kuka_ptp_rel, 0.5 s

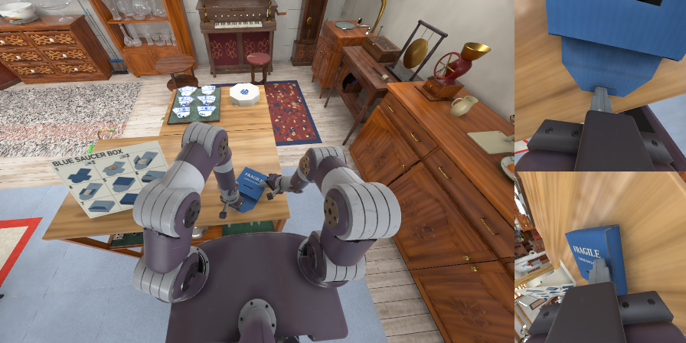R joints 1 18 85 65 114 41 -75, 442 -66 47, 44 58 -68, -40 -55 -73, 0. L joints -21 38 36 106 -23 0 12, 337 81 16, 0 0 -100, -54 -84 0, 0. Torso joints 771. Base. Camera 10 -6 815, 55 -4 -83, -8 -100 0

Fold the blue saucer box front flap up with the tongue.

R: PTP_REL {A1 0.00, A2 -0.08, A3 0.06, A4 0.04, A5 0.04, A6 0.02, A7 -0.06}
R: GRIP(0.2)
L: PTP_REL {A1 0.21, A2 -3.60, A3 3.70, A4 -0.13, A5 -0.21, A6 0.02, A7 0.00}
L: GRIP(0.3)
